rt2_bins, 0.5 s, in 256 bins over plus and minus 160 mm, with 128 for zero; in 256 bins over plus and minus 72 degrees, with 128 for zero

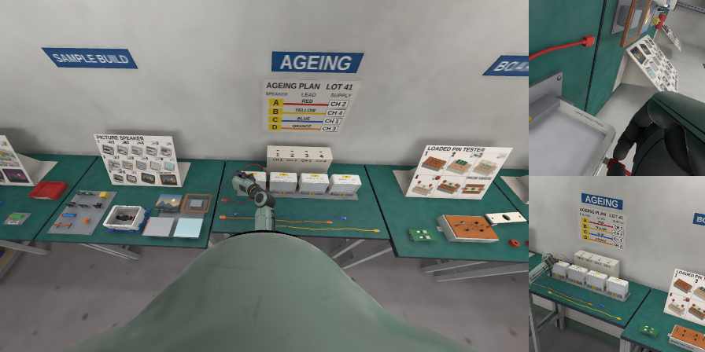R 659 95 911, 94 -7 -33, 5 100 -9, 0, tips 22 41 129, 25 67 131, 8 53 81, -13 50 72. Base. Camera 102 -1 1676, 58 -1 -81, -2 -100 0

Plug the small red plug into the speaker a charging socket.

0 128 128 126 128 128 128 254 128 129 127 128 127 128 128 128 126 128 128 127 128 128 128
